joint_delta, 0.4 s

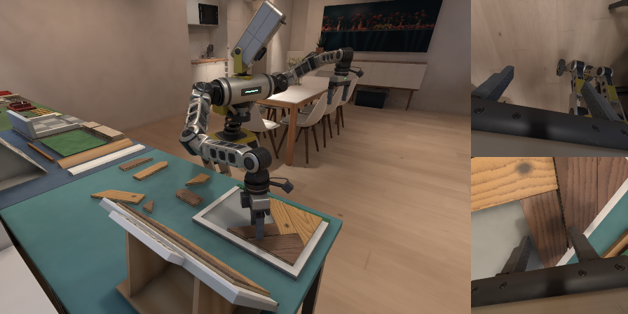R joints 65 36 -51 56 -125 92 -51, 590 -353 37, 11 -5 -99, 88 -45 12, 62. L joints 21 108 -2 118 115 -99 26, 297 396 251, 0 0 -100, 0 -100 0, 110. Torso joints 380. Base. Camera 1003 -712 531, -74 51 -44, 57 82 -1

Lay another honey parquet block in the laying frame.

R512487497466497492484500 B500500500
